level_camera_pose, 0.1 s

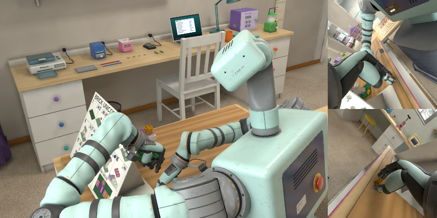R -15 770 870, -2 100 -1, -89 -3 -46, 23, tips 13 22 104, 20 57 106, 5 58 105. L -45 586 775, 3 100 1, -84 3 -54, 0, tips 18 -37 67, 15 -40 105, 5 -37 63. Base. Camera 797, -2 45 89, 100 4 0
R496693468498600499411497454023t500500500i500500500m500500500 L489646444503600501416503446000t500500500i500500500m500500500 B500500500

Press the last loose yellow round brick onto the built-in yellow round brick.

R496693468498600499411497454013t500505500i500495500m500495500 Lt501500500i500500501
